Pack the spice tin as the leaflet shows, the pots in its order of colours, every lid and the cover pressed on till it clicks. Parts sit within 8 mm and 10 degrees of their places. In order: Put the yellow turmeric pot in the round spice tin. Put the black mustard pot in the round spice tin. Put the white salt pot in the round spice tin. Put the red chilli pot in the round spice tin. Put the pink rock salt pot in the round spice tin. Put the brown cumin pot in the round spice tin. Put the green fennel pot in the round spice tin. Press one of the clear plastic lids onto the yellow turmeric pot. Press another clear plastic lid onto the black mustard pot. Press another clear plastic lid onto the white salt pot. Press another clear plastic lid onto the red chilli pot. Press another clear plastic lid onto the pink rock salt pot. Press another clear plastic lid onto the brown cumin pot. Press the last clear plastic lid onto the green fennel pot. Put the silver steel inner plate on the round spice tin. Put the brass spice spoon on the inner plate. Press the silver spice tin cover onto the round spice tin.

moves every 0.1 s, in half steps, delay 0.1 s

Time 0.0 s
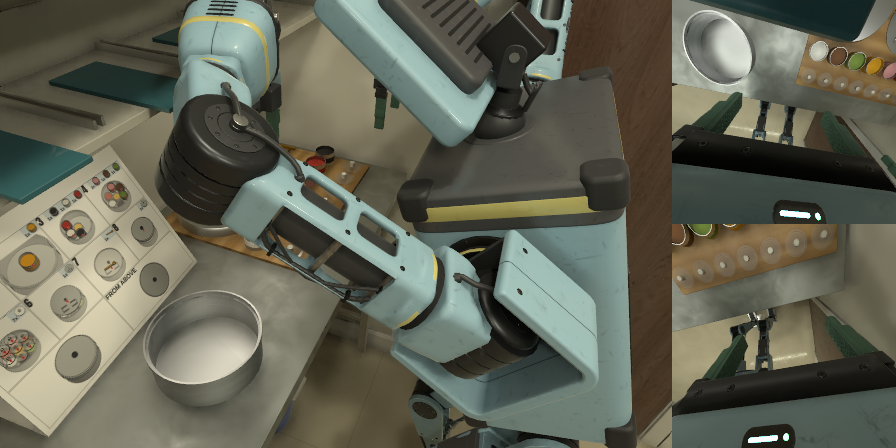C539 R529615500500600500538500593110e602534504 L465598425500600500538500593110e470556349

hold
L502496495
L502490486502500499500
L505478469504500498500
L508466447505500496500
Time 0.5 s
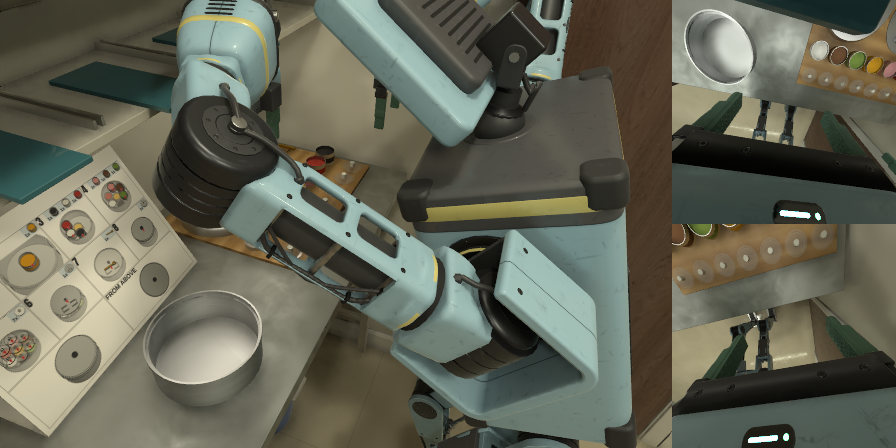C539 R529615500500600500538500593110e602534504 L466596423500600501538499593110e469556347

L514458427506500495500
L518454414508500494500
L525452408510500493500e513492403
L529452408511500495500
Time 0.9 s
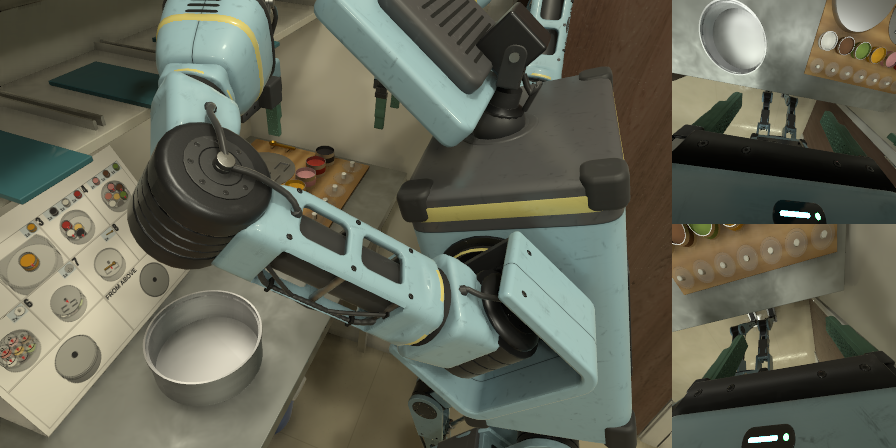C539 R529615500500600500538500593110e602534504 L469587407504600506538493592110e469555332

L533458407509502496500
L535464406509502496500
L535472408509502496500
L538480413508502498500e529518417
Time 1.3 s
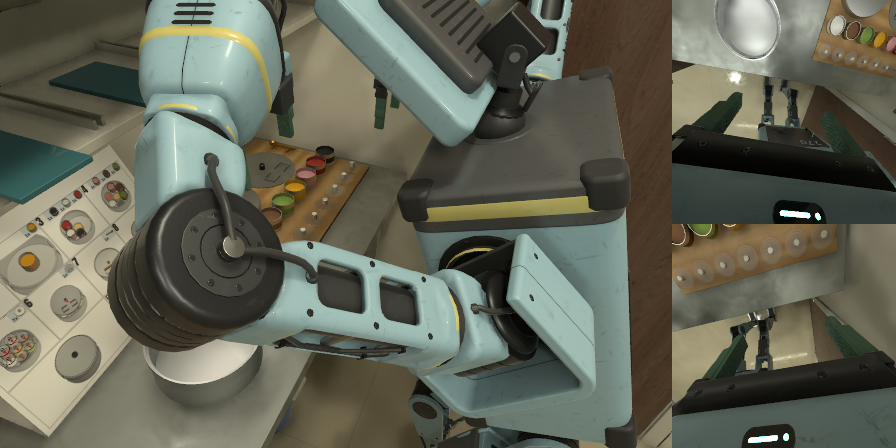C539 R529615500500600500538500593110e602534504 L476579387507599514538484591110e474555311

L538486426506502499500e530516428
L530490443
L520494459502500499500
L512498474502500499500
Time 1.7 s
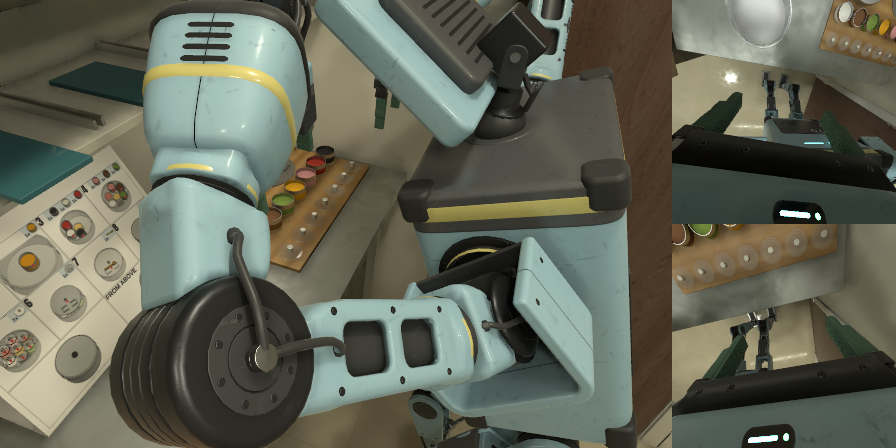C539 R529615499500600500538500593110e602534504 L483576372507598519539480590110e479559296

L506498486
hold
hold
hold
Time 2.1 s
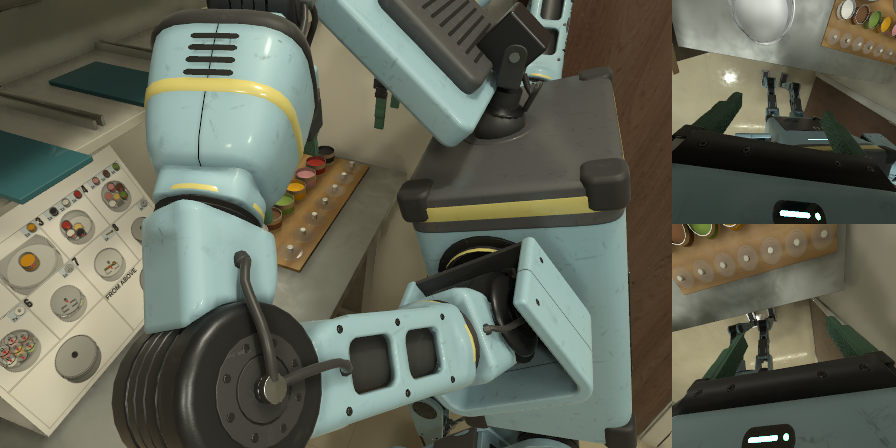C539 R529615500500600500538500593110e602534504 L484575370507598520539479590110e481561292

hold
B500504501
B500510503
B500517505
B500523506
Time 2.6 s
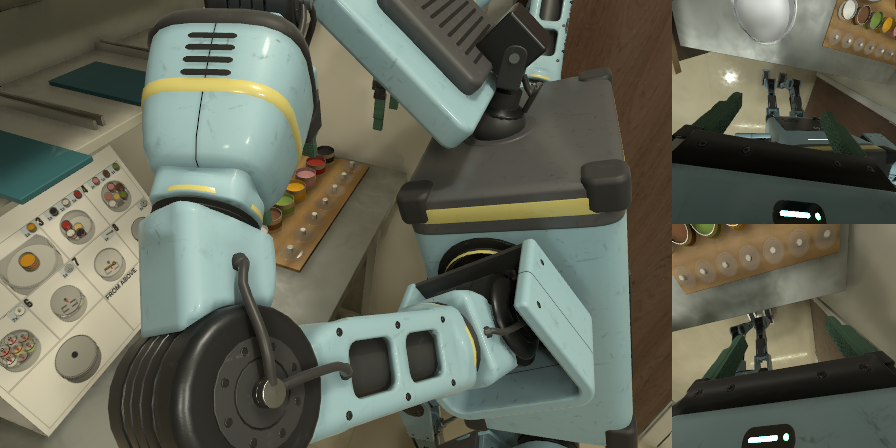C539 R528615498500600500537500593110e601534502 L484575367507598519538480590110e480561290

B500527508
B500531509
B501534510
B501535510
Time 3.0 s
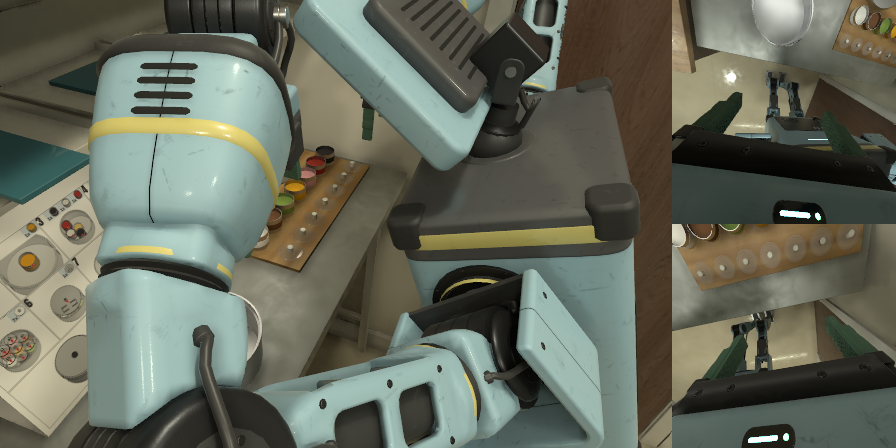C539 R521615485500600500535500594110e594534492 L480575354507598520536479591110e478561278

B500535510
B500533509
B500530508
B500526507
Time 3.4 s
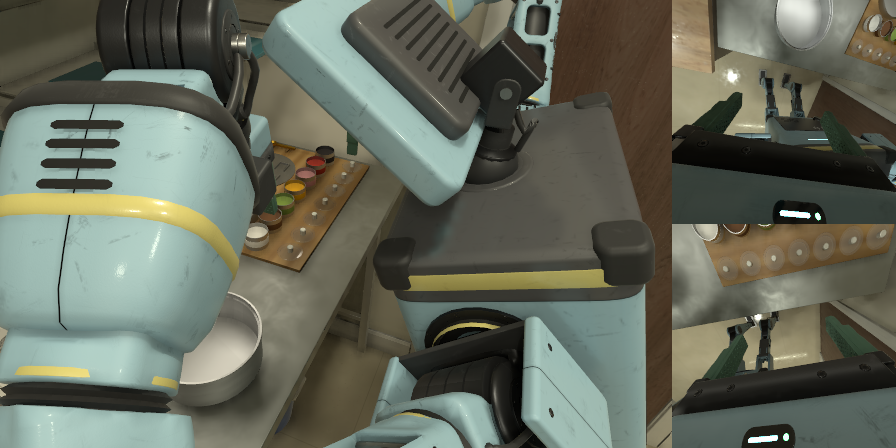C539 R512615469500600500532500595110e585534479 L475576337506598520534479592110e476561261

B500522506
B500516505
B500510503
hold
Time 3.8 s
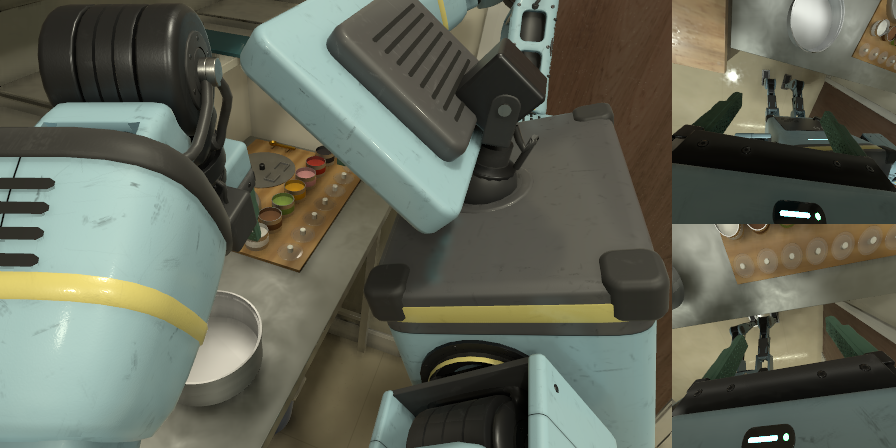C539 R507615460500600500531500595110e580534470 L472576327506598520532479592110e475561250

hold
B500500500
R500510500e498522518 L498508501e476526511
R497524499499500498500e499556541 L496526500499500498500e444568528
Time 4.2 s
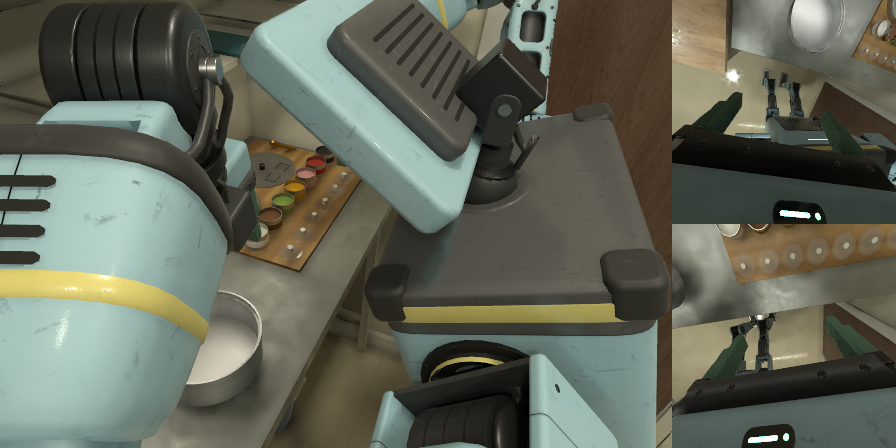C539 R508615460500600500531500595110e579534469 L473575327506598520532479592110e475561249

R497544499e496584551 L494544500e429598543
R499552503e497592548 L497552503499500498500e435602542
R501548502500500500500e499582537 L501548502e461578526
R502540499e499570526 L504542499e483552511
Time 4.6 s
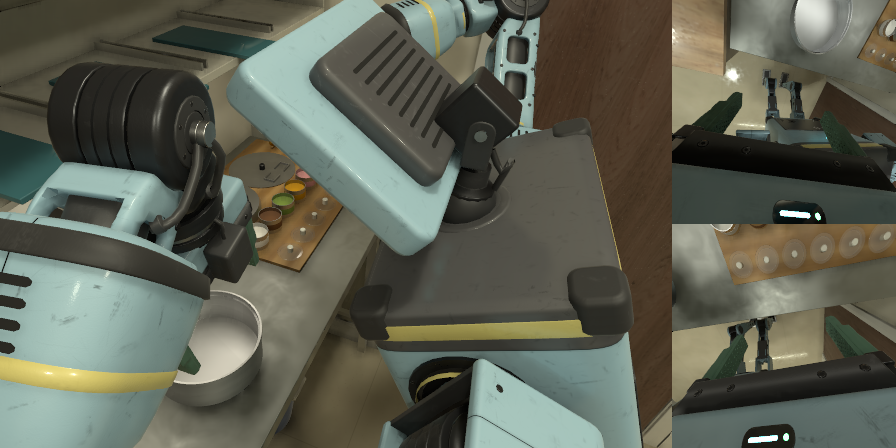C539 R507625460501600499531500595110e579549479 L472585327507598520532479592110e462579256

R501536497e501564519 L503536497e493540503
R500536500501500502500e503566518 L502536499e494538502
R500530500e504564516 L502528499501500502500e495534504
R502514499e504544511 L504514500e496520506
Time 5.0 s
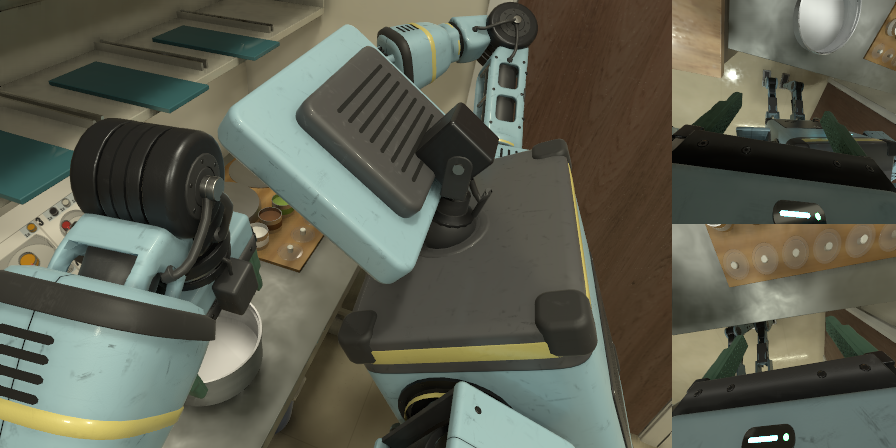C539 R507633460500600500531500595110e579563483 L472594327507598520532479592110e459589258

Re502518506 L504502499
R500498500
hold
hold
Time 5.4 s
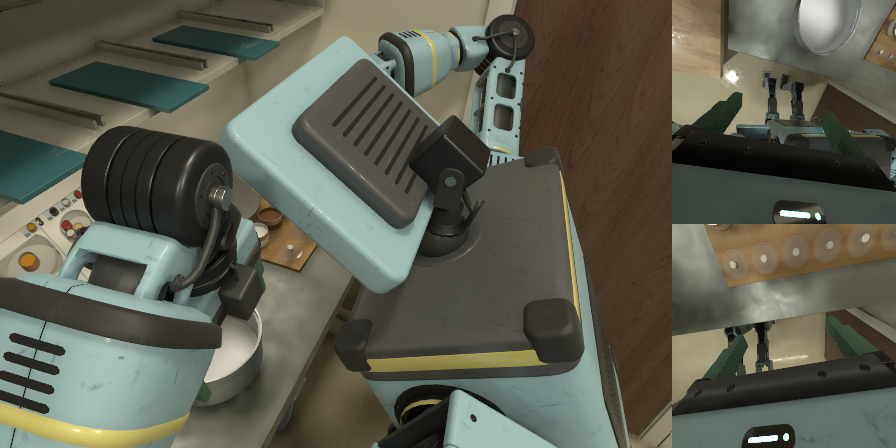C539 R508633460500600500531500595110e580569485 L473594327506598520532479592110e459591258

R498506505500504500462
R495510510500508500500
R493518522500514500500
R490528534500522500500
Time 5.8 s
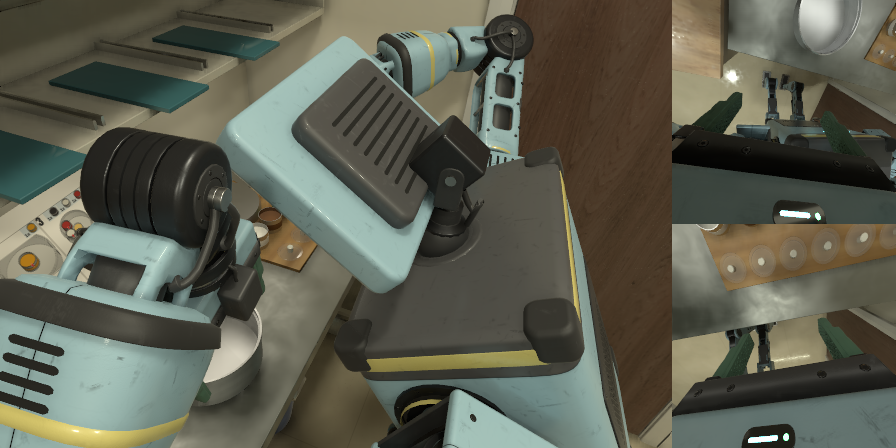C539 R507635461500600500535500594083e579569485 L473594327506598520532479592110e459591258

R482540548500530500500
R478548558501534502500
R474548560501536502500
R471544557500536500500
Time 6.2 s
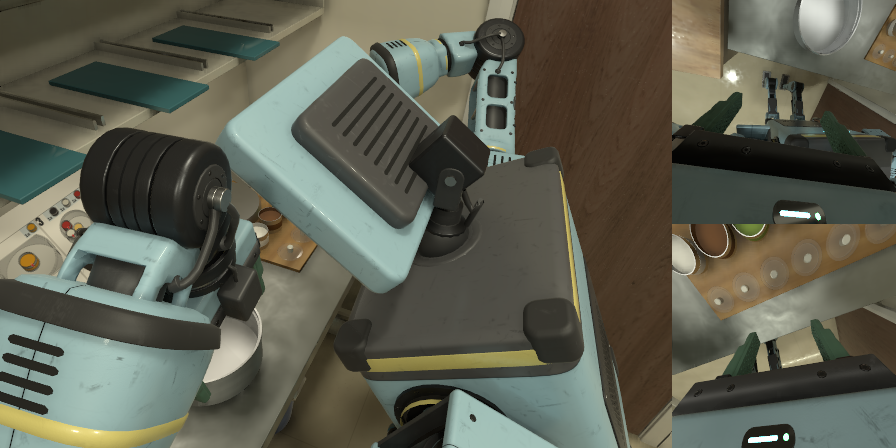C539 R503644472500600500555500584072e577572487 L473594327506598520532479592110e459591258

R467540554500536500500
R465536552503536501500
R465528548503536501500
R465522544500536500500
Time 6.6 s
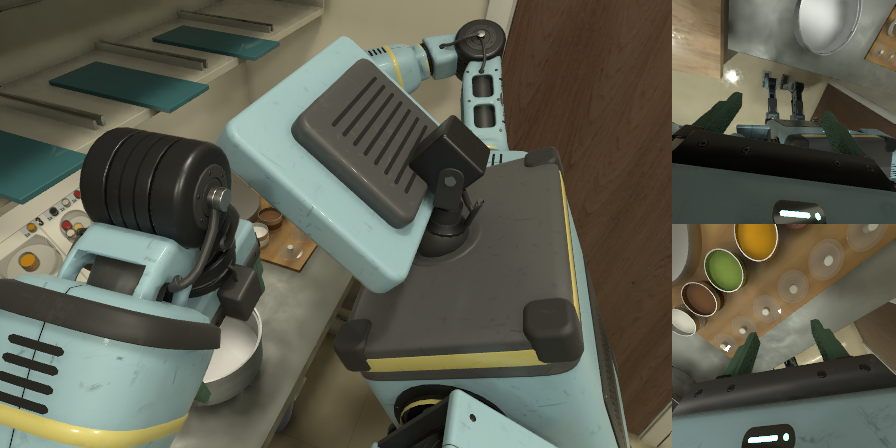C539 R496652483500600500575500566072e570573489 L473594327506598520532479592110e459591258

R462516541500536500500
R460514539501536502500
R449514541501536502500
R445514545501536502500
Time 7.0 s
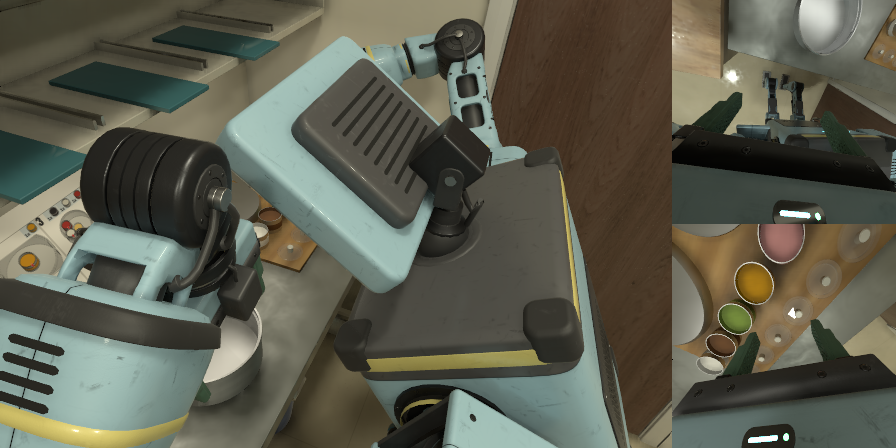C539 R487655492500600500590500543072e561573489 L473594327506598520532479592110e459591258

R449516539500534500500
R458518531500530500500
R470518522501522502500
R482518515501516502500
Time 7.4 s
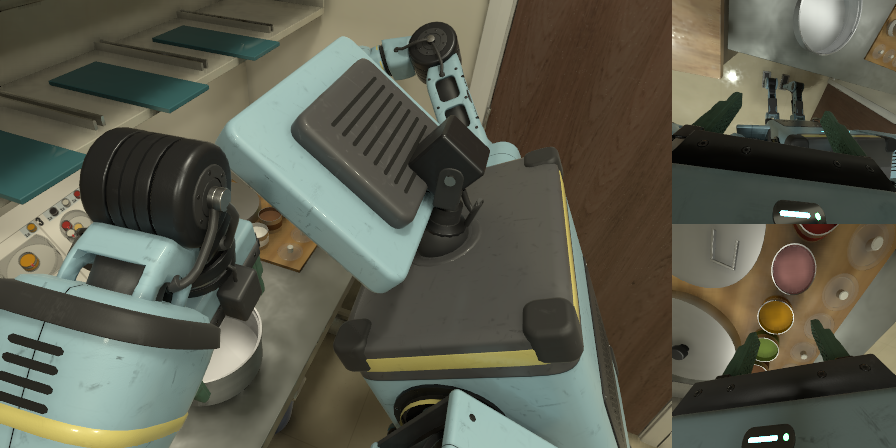C539 R477659500500600500598500521072e549575488 L472594327506598520532479592110e459591258

R490516508
R495514504
R498510501
hold
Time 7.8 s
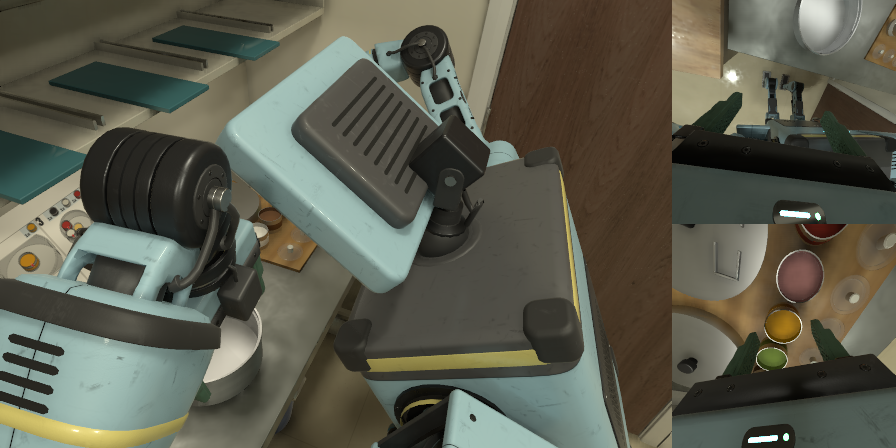C539 R475662502500600500599500516072e545576489 L473594327506598520532479592110e459591258

R499500498
hold
hold
hold
R500506500
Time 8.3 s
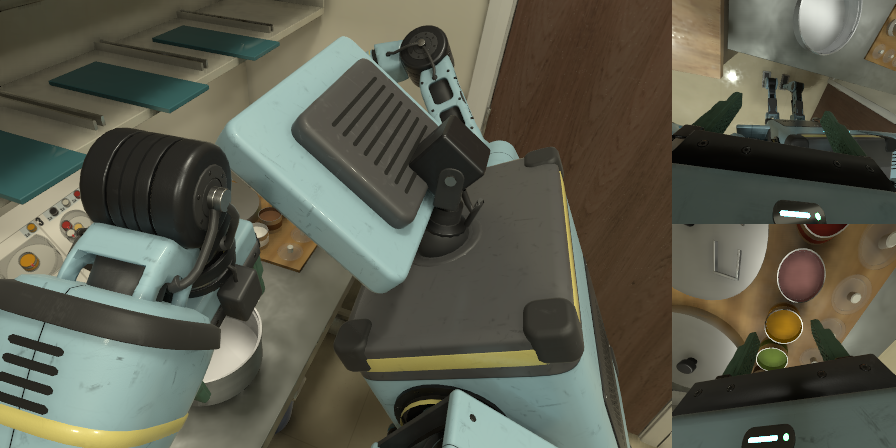C539 R475662501499600500599501516072e545576489 L473594327506598520532479592110e459591258

R500512500
R501518497
R501522497
R501518497
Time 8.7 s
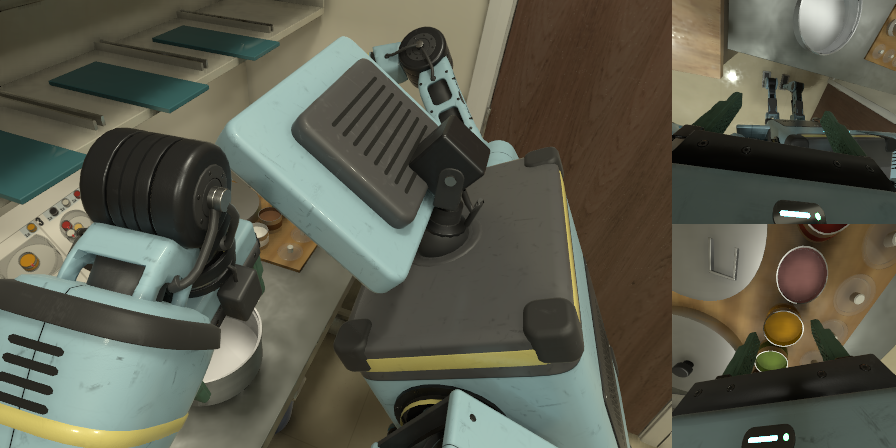C539 R475665501500600500599500516072e544577489 L473594327506598520532479592110e459591258

R499510498
R499504498500502500500
R500502500
hold
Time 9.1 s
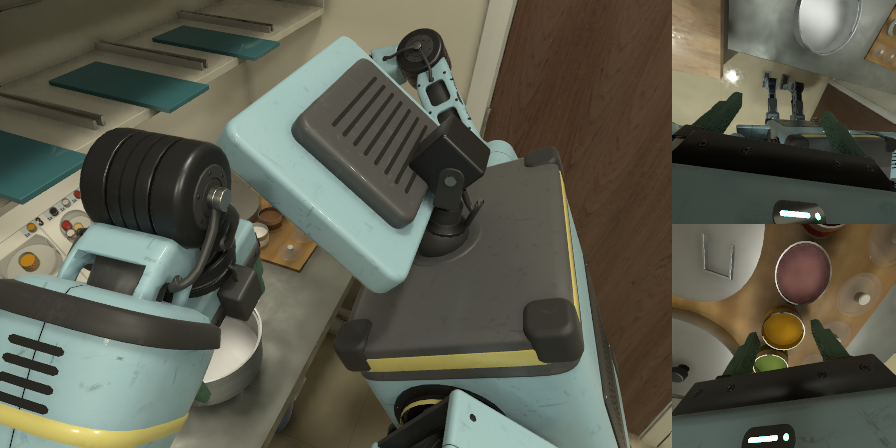C539 R475667501500600500599500515072e544578489 L473594327506598520532479592110e459591258

R500500500500500500473
hold
hold
hold
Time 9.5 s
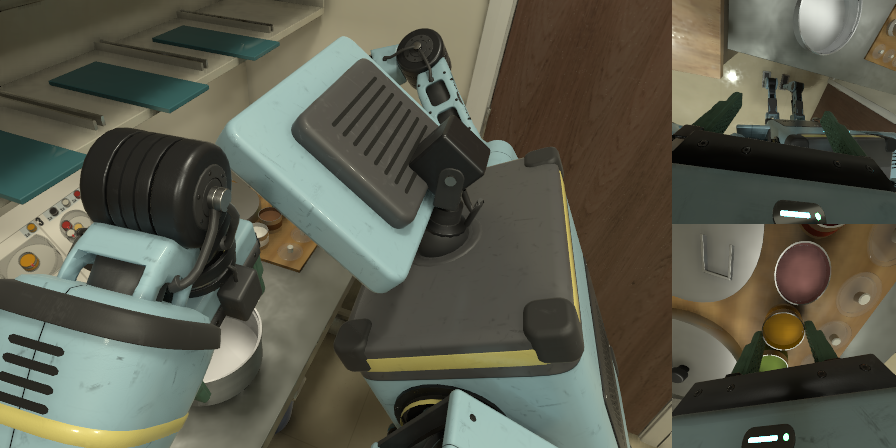C539 R475667501500600500599500515056e544578489 L473594327506598520532479592110e459591258

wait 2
R500492500
R500482500
R500466500e505482492
R499456498
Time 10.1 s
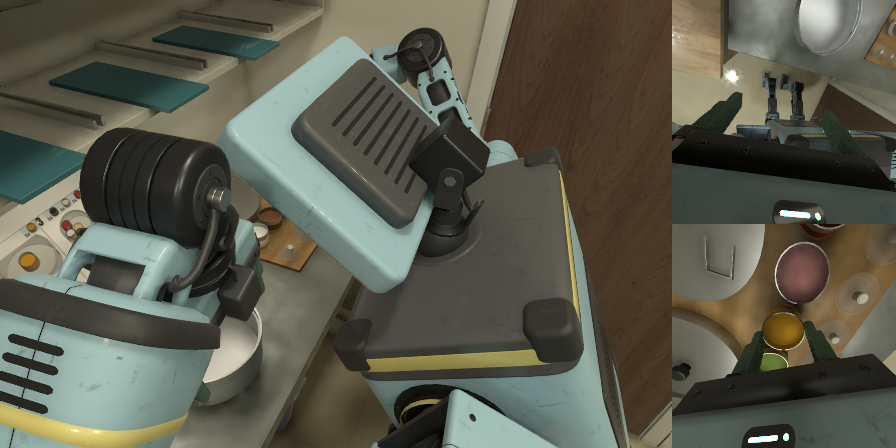C539 R475665501500600500599500515055e544576488 L472594327506598520532479592110e459591258

R497454499
R498460501e511496500
R500470500e513504506
R502484499e509508507
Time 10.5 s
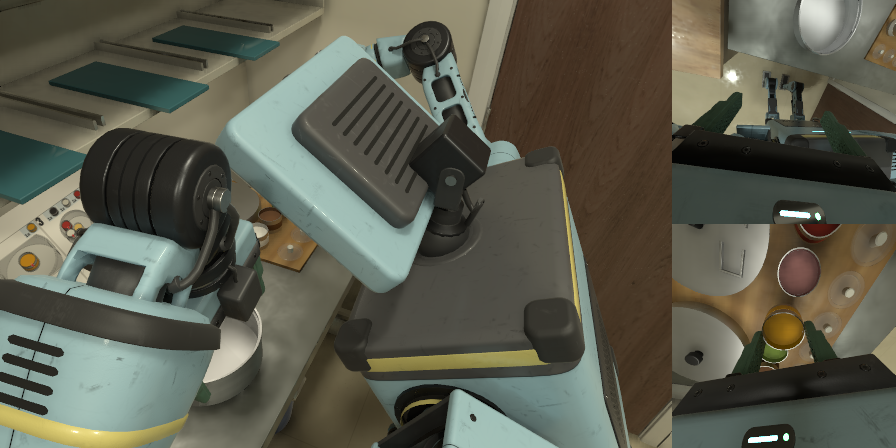C539 R475657501500600500599500515055e546574488 L473594327506598520532479592110e459591258

R500492500e504506505
hold
R500500500
hold
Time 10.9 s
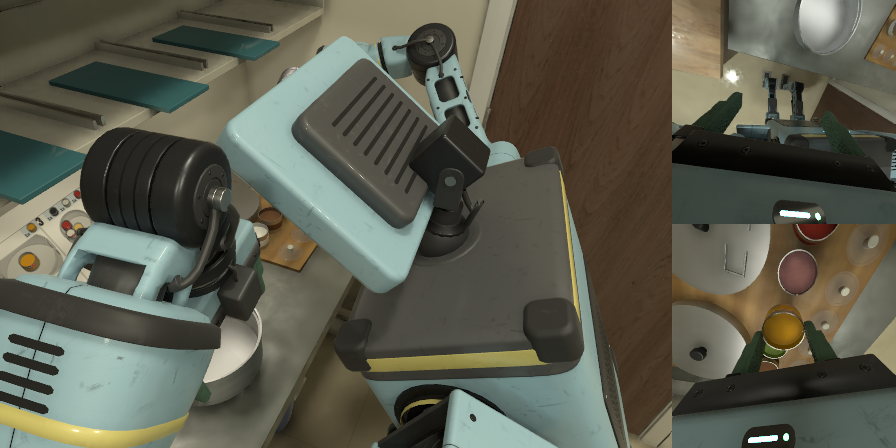C539 R475654501500600500599500515055e548575489 L473594327506598520532479592110e459591258

R502500499
R509498496
R523498493
R545496484
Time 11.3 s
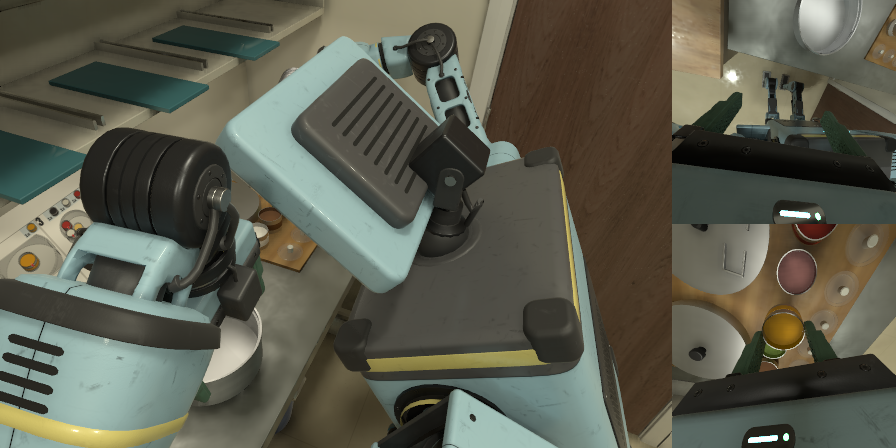C539 R476654500500600500599500515055e548575489 L472594327506598520532479592110e459591258

R567494478
R586492473
R598494470e598502503
R595494469
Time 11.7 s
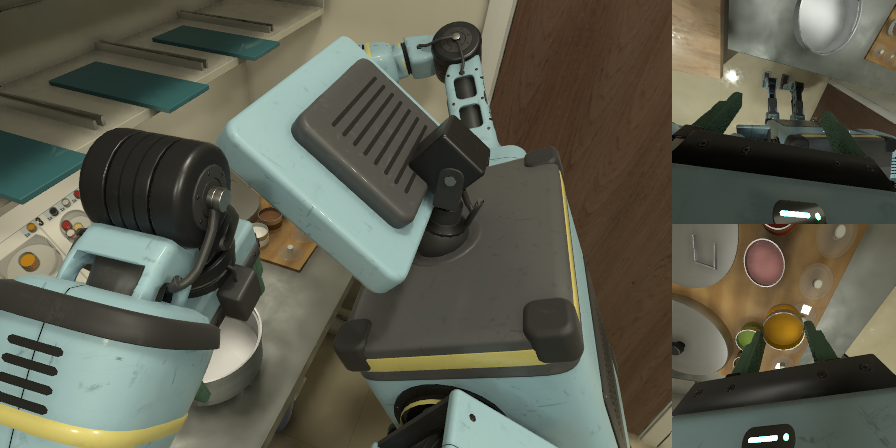C539 R489653496499600500599501515055e563575490 L472594327506598520532479592110e459591258

R585494471
R570496477
R558496484
R541498490
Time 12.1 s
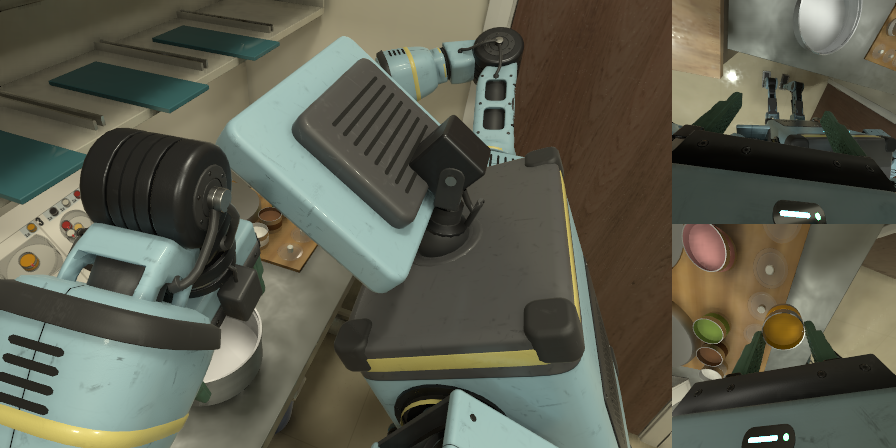C539 R507652490499600500599501515055e582576489 L473594327506598520532479592110e459591258

R526498494
R512500498
hold
R502500499
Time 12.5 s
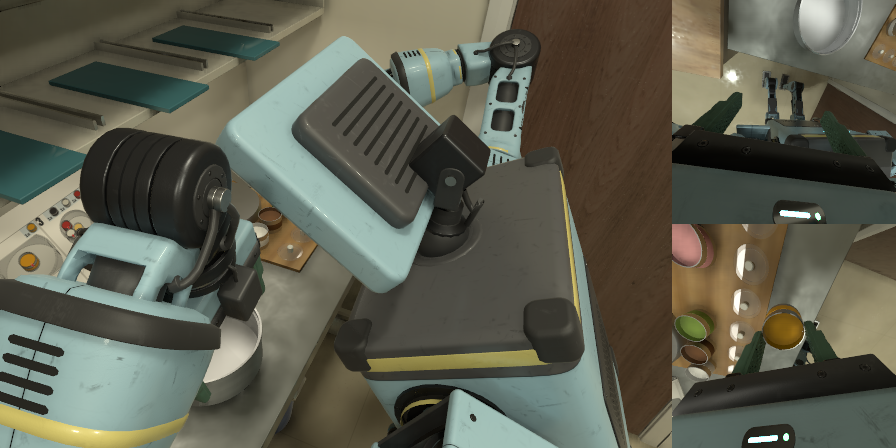C539 R513652489499600500599501515055e588576488 L473594327506598520532479592110e459591258

hold
hold
hold
R501500502
R503500503
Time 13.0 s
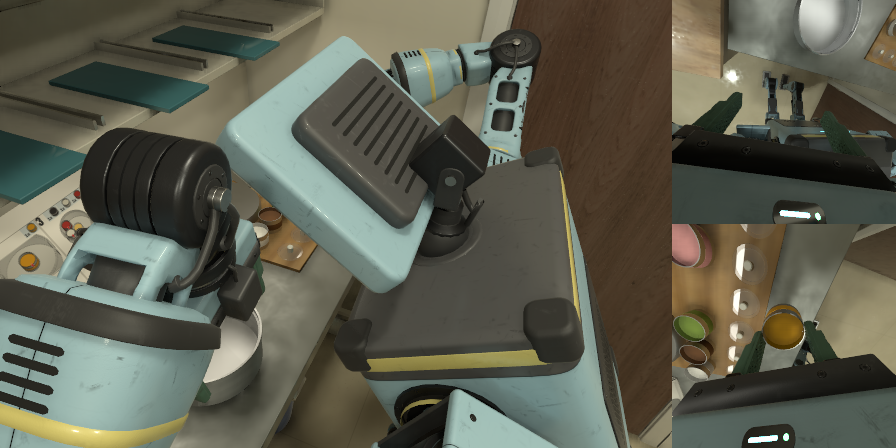C539 R514652488500600500599500515055e588576488 L473594327506598520532479592110e459591258

R505500502500502500500e509516507
R508500503500504500500e514532514
R510502505500506500500e517544517
R510504505500506500500e519556521
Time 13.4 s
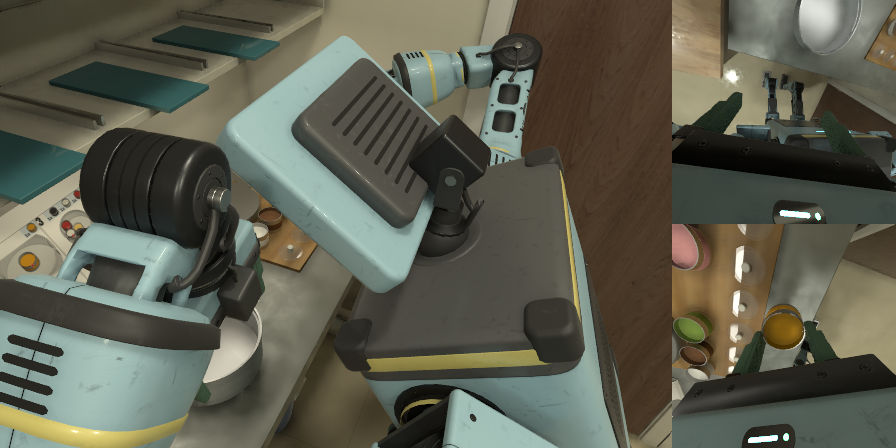C539 R515652489500600500599500514055e590580489 L473594327506598520532479592110e459591258

R508506503500506500500e516568524
R504506500e508576527
R499506496e498580527
R492506495502502499500e487582527
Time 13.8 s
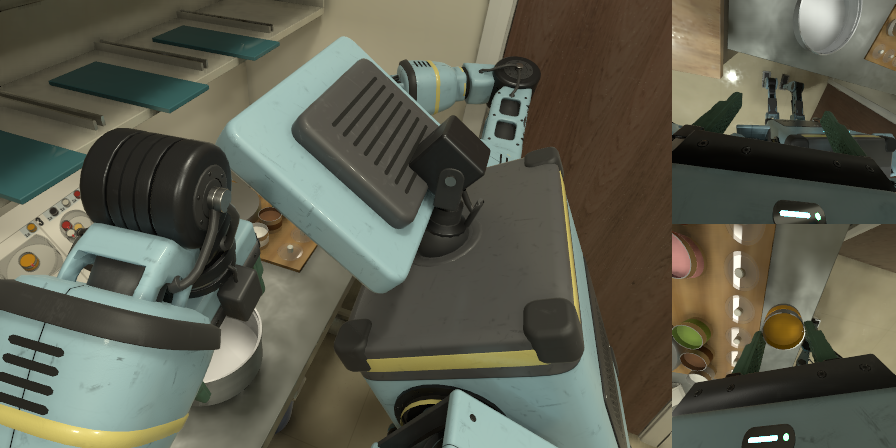C539 R517653490499600500600501509055e594593494 L473594327506598520532479592110e459591258

R486504492e477576524
R484500491499498498500e469566521
R480498488e469560519
R478496487500496500500e465548514
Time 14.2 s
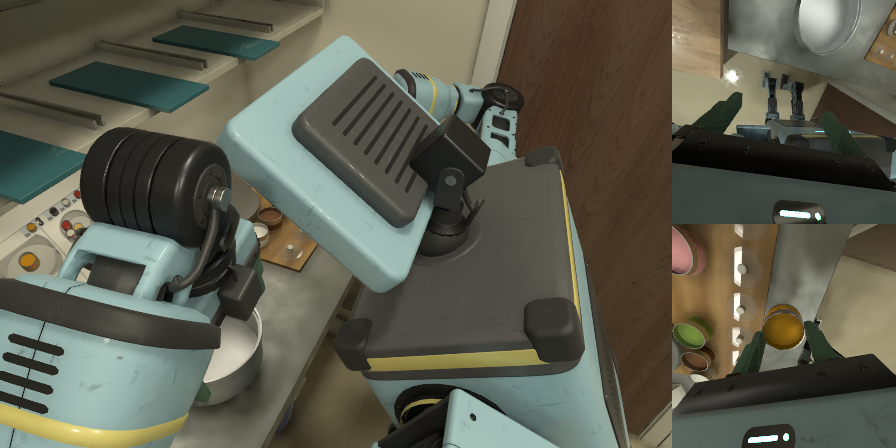C539 R514654488500600500600500509055e590609499 L473594327506598520532479592110e459591258

R476494488500496500500e464540512
R477490490500496500500e464532512
R479490491500496500500e467522509
R484492491
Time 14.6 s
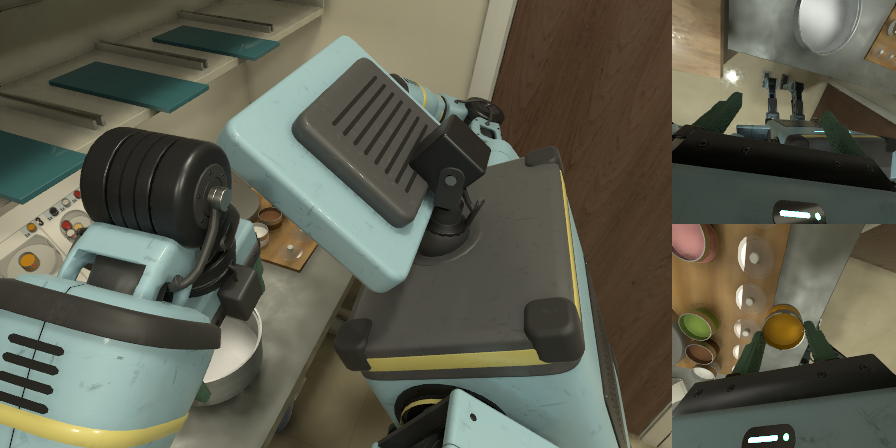C539 R509652486500600500599500512055e582618501 L473594327506598520532479592110e459591258

R490494495500498500500
R495496498
hold
hold
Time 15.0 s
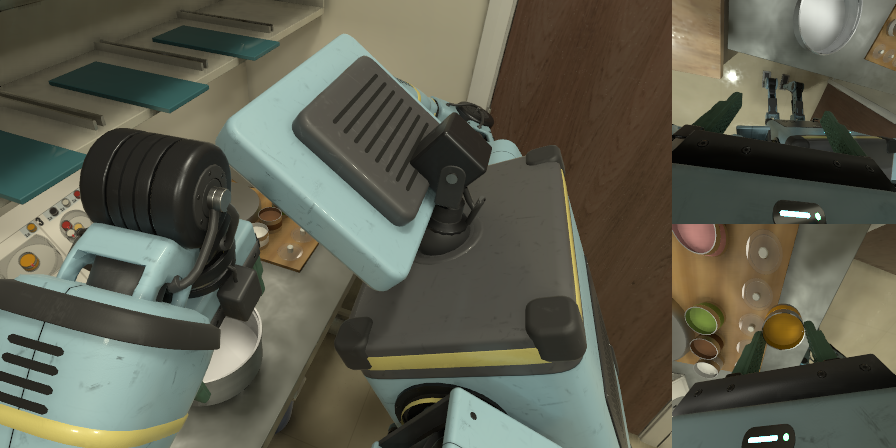C539 R507651485500600500599500514055e577621502 L472594327506598520532479592110e459591258

R499500498
R495498491
R488496479
R475492458e453524506
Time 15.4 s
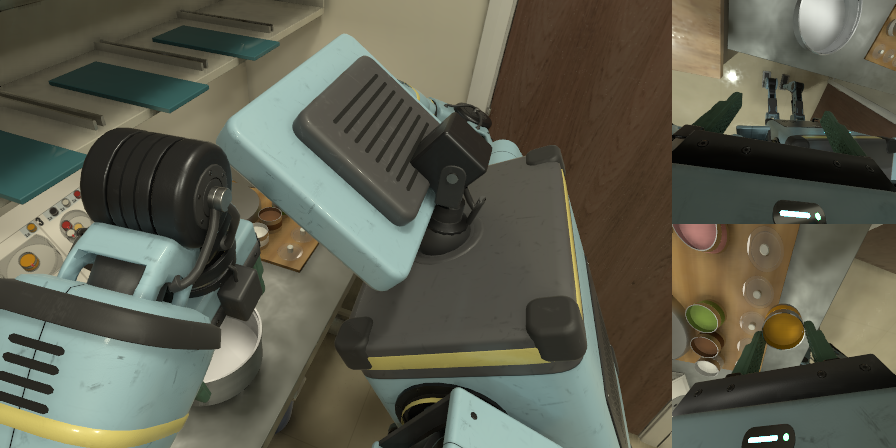C539 R506651483500600500599500514055e576622502 L473594327506598520532479592110e459591258

R463492439e429522504
R455490423e410516501
R450490414e406498496
R445492410e405488492
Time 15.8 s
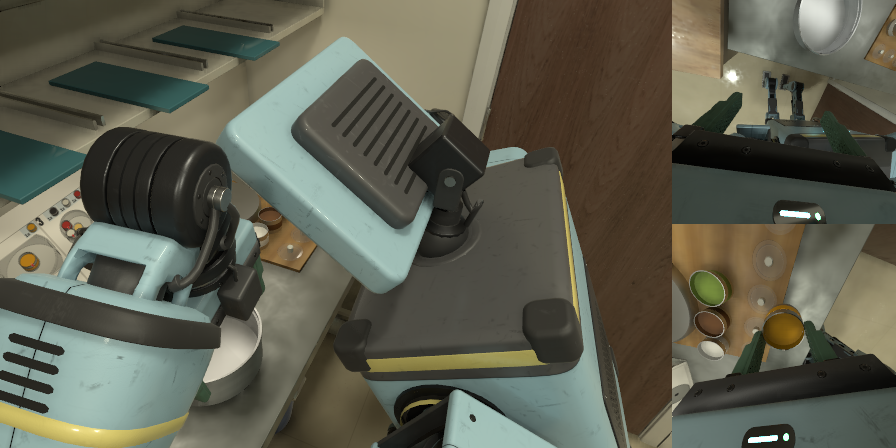C539 R498649470500600500599500514055e562626503 L473594327506598520532479592110e459592259

R445494408e407476487
R446496405e403466478
R445496403e411456475
R446500401e412452468
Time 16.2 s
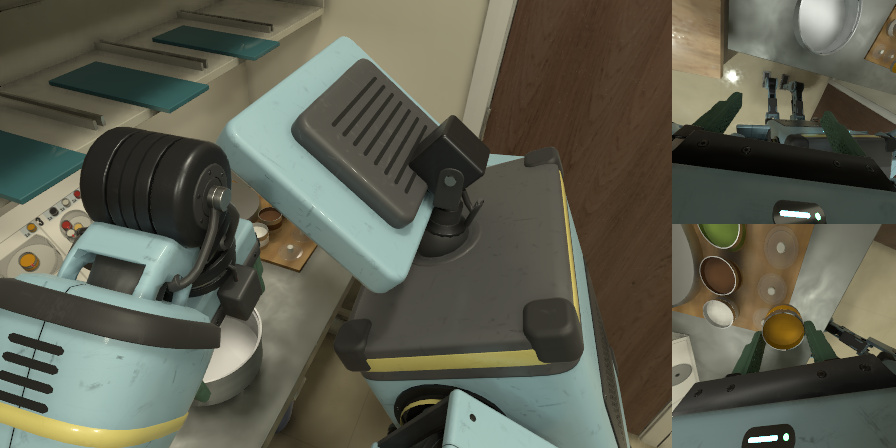C539 R486648450501600500599499514055e541621500 L473594327506598520532479592110e459591258

R447500403e413452459
R447500403e414452450
R445498403e413466442
R445498403e414480435
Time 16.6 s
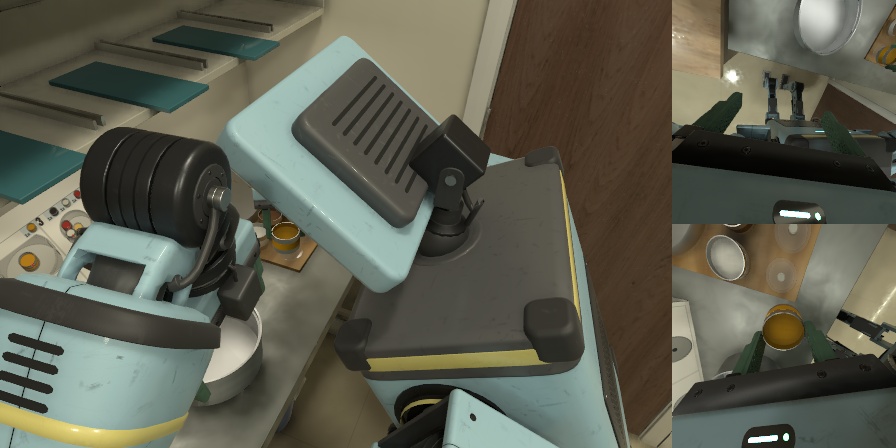C539 R474648429501600501599499514055e521611490 L473594327506598520532479592110e459591258

R446500405e419490431
R445498408e426488426
R447502407
R447500407
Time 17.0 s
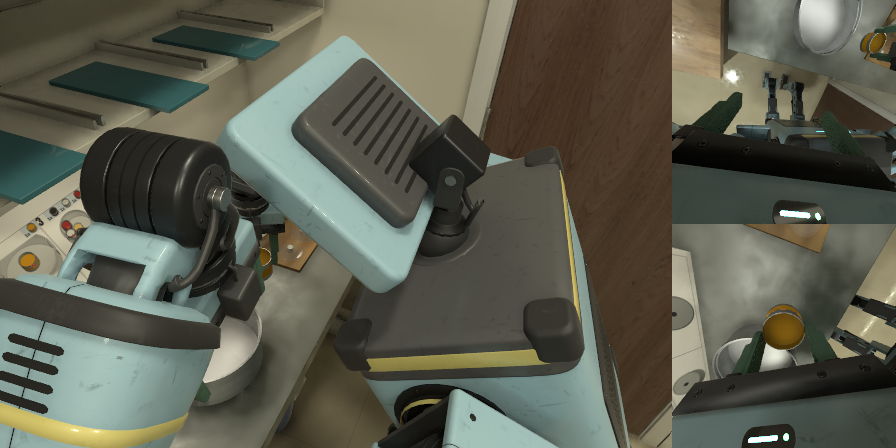C539 R463648409501600500599499514055e504607475 L473594327506598520532479592110e459591258

R447500409
R450500414
R454502421
R463502433
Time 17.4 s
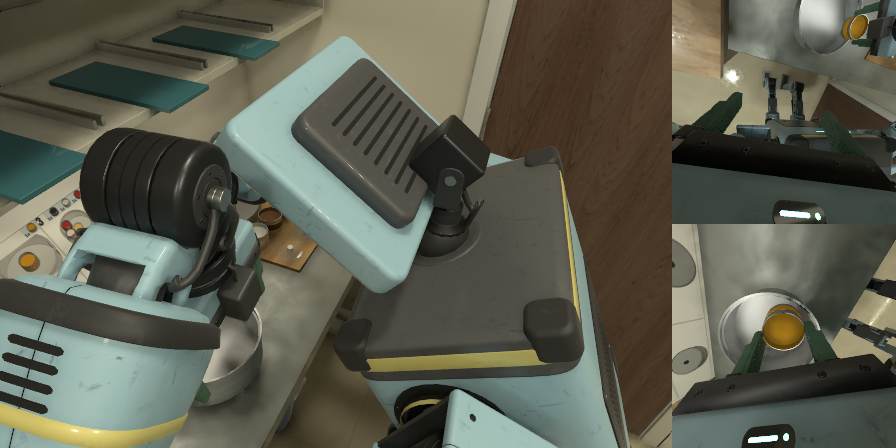C539 R451648387501600500599499514055e489606453 L472594327506598520532479592110e459591258

R471502447
R478502466
R486502482e495494481
R495500491
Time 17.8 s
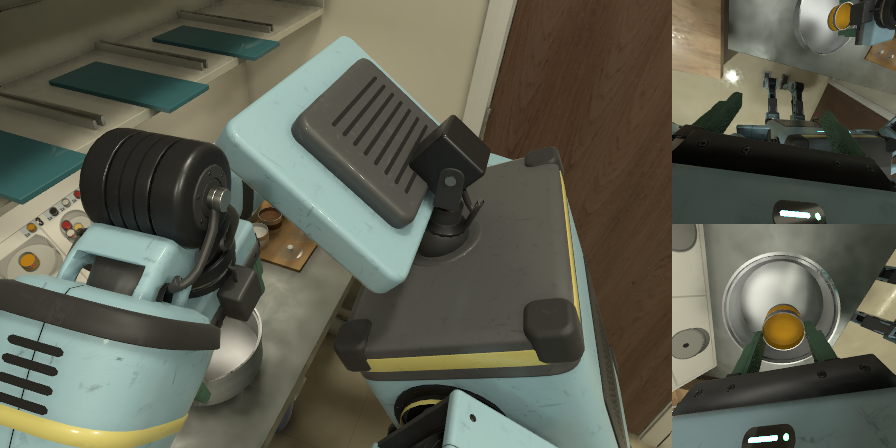C539 R446649379500600500599500514055e486606444 L472594327506598520532479592110e459591258

R499500496
hold
hold
hold
R499508498
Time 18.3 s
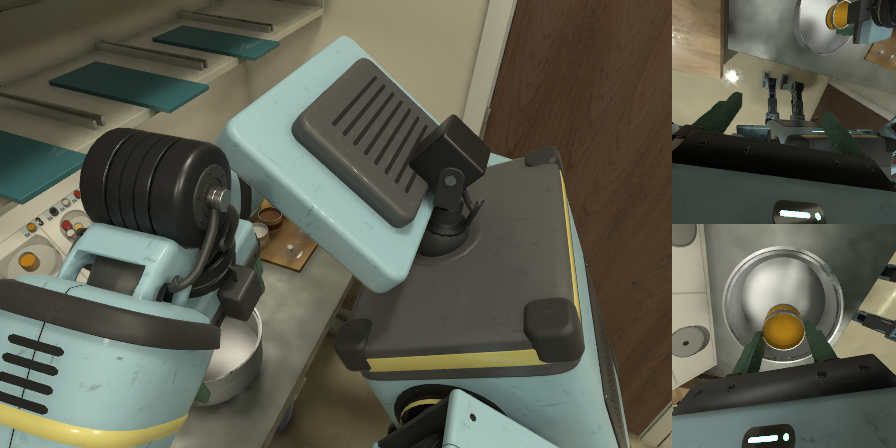C539 R445649378500600500599500514055e486605443 L473594327506598520532479592110e459591258

R499518496501500502500
R500538494
R500552496
R502558499
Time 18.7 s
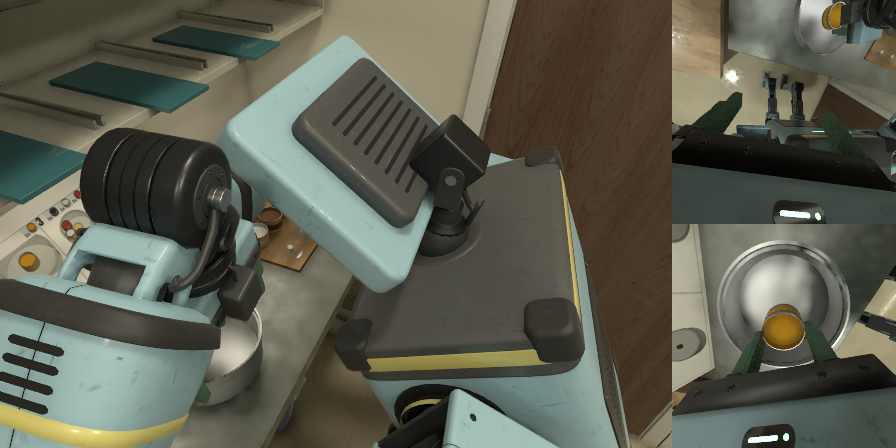C539 R445655378499600500599501514055e485608443 L473594327506598520532479592110e459591258

R500556500
R500546500
R500536500
R498526501
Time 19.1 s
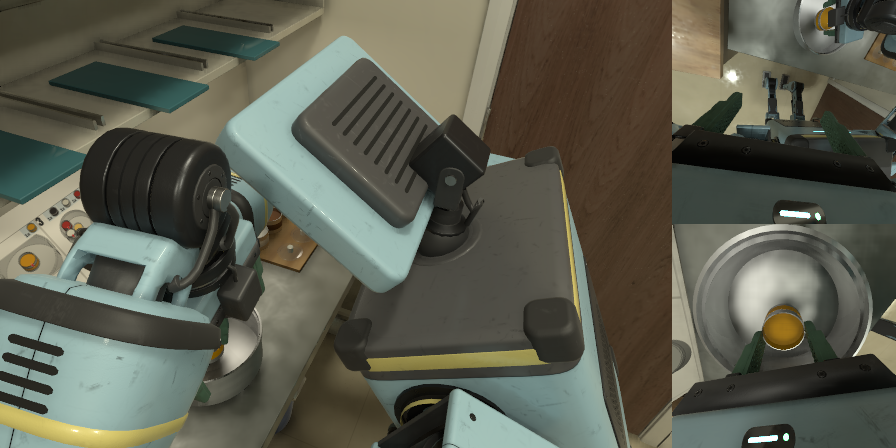C539 R445666378499600500599501514055e485614444 L472594327506598520532479592110e459591258

R498518501
R500508500
hold
hold
